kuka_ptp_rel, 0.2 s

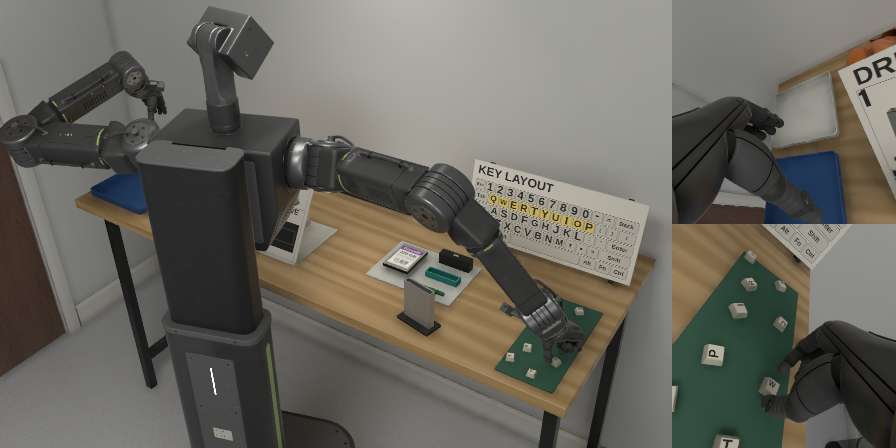R joints 65 127 -135 79 30 27 68, 8 -698 29, 0 0 -100, 84 -55 0, 16, tips 13 20 105, 13 59 106, 5 37 62, -8 33 55, -18 33 50. L joints 122 99 -102 133 74 -81 44, 396 382 276, 0 0 -100, -98 -18 0, 81, tips 13 10 103, 18 -89 104, 3 -90 105, -11 -90 102, -24 -88 86. Torso joints 715. Base. Camera -1190 -652 1096, 79 27 -54, 30 -95 -5

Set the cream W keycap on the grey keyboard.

R: PTP_REL {A1 1.26, A2 -0.92, A3 -1.44, A4 -1.37, A5 -0.06, A6 0.56, A7 -0.23}
R: GRIP(16.2)
